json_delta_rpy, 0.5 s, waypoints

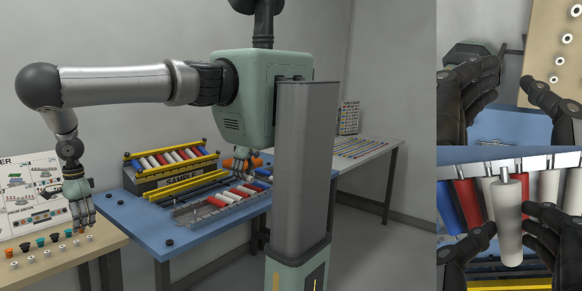R 333 -246 123, -1 -4 -100, 2 100 -4, 27, tips 0 -23 144, 23 22 146, 0 22 146, -23 21 146. L 367 472 130, -6 -1 -100, 100 0 -6, 24, tips 0 22 145, 23 -20 147, 0 -20 147, -23 -20 147. Base. Camera -538 745 579, 70 -67 -23, -69 -73 0

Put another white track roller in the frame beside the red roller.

{"right": {"position": {"x": 3.1, "y": 171.7, "z": -16.8}, "rotation": {"roll": -7.6, "pitch": 0.1, "yaw": 1.1}, "grip": 0.10, "thumb": {"thumb_x": 0.0, "thumb_y": 12.3, "thumb_z": -4.3}, "index": {"index_x": 0.0, "index_y": -6.2, "index_z": -1.6}, "middle": {"middle_x": 0.0, "middle_y": -5.6, "middle_z": -1.4}, "ring": {"ring_x": 0.0, "ring_y": -6.3, "ring_z": -1.7}}, "left": {"position": {"x": -0.3, "y": 1.0, "z": -0.5}, "thumb": {"thumb_x": 0.0, "thumb_y": 0.4, "thumb_z": 0.1}, "index": {"index_x": 0.0, "index_y": -0.3, "index_z": 0.1}, "middle": {"middle_x": 0.0, "middle_y": -0.3, "middle_z": 0.1}, "ring": {"ring_x": 0.0, "ring_y": -0.3, "ring_z": 0.1}}, "base": {"forward": -0.1, "left": -0.1, "turn_left": 0.0}}
